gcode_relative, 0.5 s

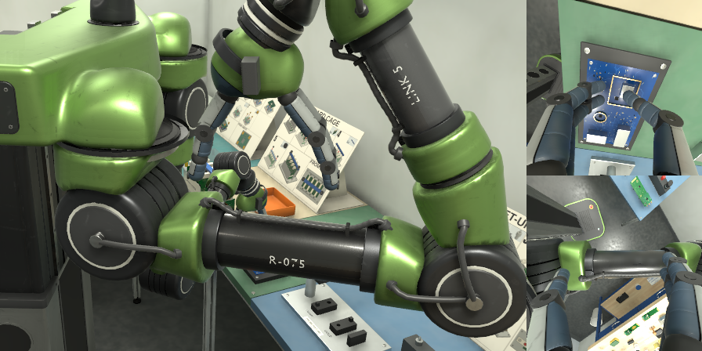R 233 -249 1432, 11 8 -99, 98 -19 9, 126, tips 0 -74 146, 12 74 147, -12 74 147. L 265 539 893, -3 -1 -100, 86 51 -3, 24, tips 0 21 145, 12 -21 147, -12 -21 147. Base. Camera 194 -786 1661, 7 91 -40, 100 -5 6

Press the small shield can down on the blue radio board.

T1 G91 G1 X0.3 Y1.3 Z0.1
T2 G91 G1 X-0.4 Y0.5 Z14.9 A0.0 B0.0 C0.0 S25.2
